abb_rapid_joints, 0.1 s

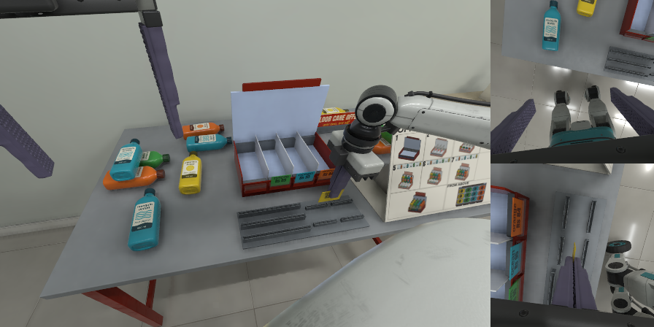R joints 108 96 -111 125 87 -89 139, 311 -424 121, 0 0 -100, -94 34 0, 1. L joints 126 10 -85 82 125 -105 78, 373 -1 412, 0 0 -100, 0 -100 0, 128. Torso joints 352. Base. Head -30 43. Camera 142 -41 546, 63 -37 -68, -50 -87 0
T_ROB_R: MoveAbsJ [108.1,95.9,-110.6,124.7,86.8,-89.1,138.9], vmax, fine, tool0;
T_ROB_R: g_MoveTo 0.8;
T_ROB_L: MoveAbsJ [126.5,10.2,-84.7,81.7,124.9,-105.2,78.1], vmax, fine, tool0;
T_ROB_L: g_MoveTo 128.0;
Set_torso [352.2];
Set_base [0.0,0.0,0.0];
Set_head [-30.0,43.1];

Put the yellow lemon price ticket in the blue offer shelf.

T_ROB_R: MoveAbsJ [106.8,88.3,-110.8,123.6,88.1,-86.3,145.0], vmax, fine, tool0;
T_ROB_R: g_MoveTo 0.0;
T_ROB_L: MoveAbsJ [126.4,10.2,-84.7,81.8,124.9,-105.1,78.1], vmax, fine, tool0;
Set_head [-30.1,43.1];
